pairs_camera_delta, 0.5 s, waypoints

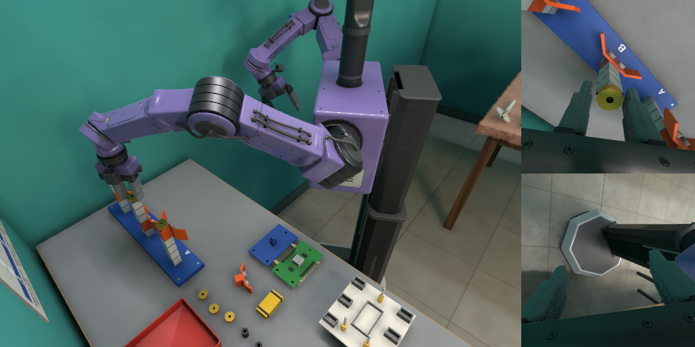R 96 -238 1155, 53 71 47, 78 -17 -61, 94. L -360 60 852, 6 76 64, 99 6 -16, 38. Base. Camera 758, -6 -76 -64

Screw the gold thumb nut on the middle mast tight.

R: position x=+0 y=+0 z=+0 rotation rx=-0.4 ry=+0.2 rz=-0.2 | L: position x=+0 y=+0 z=+0 rotation rx=-0.1 ry=-0.6 rz=-0.1 grip=-38 | base forward=+0 left=+0 turn_left=+0.0
